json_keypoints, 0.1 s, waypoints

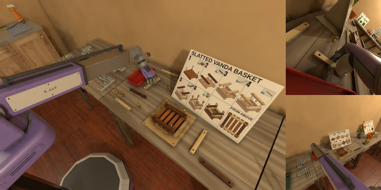R 746 -187 796, -1 0 -100, -31 -95 0, 15, tips 15 31 123, 24 61 123, 6 62 123, -9 32 78, -18 32 71. Base. Camera 129 -619 1485, 51 45 -73, 53 -83 -14
{"arm": {"points": [746.3, -187.6, 915.7, 751.1, -170.8, 795.7, 740.2, -204.1, 795.8], "thumb": [15.2, 31.4, 122.7], "index": [23.7, 61.1, 122.6], "middle": [6.2, 61.9, 123.4], "ring": [-9.1, 31.7, 78.5], "little": [-18.3, 32.3, 70.7]}, "base": [0.0, 0.0, 0.000]}

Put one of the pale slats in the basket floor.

{"arm": {"points": [746.4, -187.6, 914.9, 748.7, -177.9, 794.9, 742.5, -197.0, 795.0], "thumb": [15.2, 35.5, 121.7], "index": [23.7, 59.6, 122.6], "middle": [6.2, 60.9, 122.4], "ring": [-8.4, 31.4, 77.5], "little": [-17.2, 32.4, 69.8]}, "base": [0.0, 0.6, 0.000]}
